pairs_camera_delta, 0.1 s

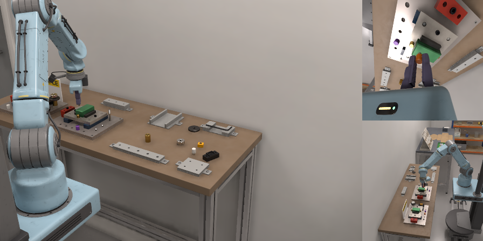R -395 -81 1637, 0 90 44, -18 -43 89, 12. Base. Camera 743, 0 -90 -43

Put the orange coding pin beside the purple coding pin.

position x=-14 y=+18 z=-33 rotation rx=-0.2 ry=+0.0 rz=+0.0 grip=-12
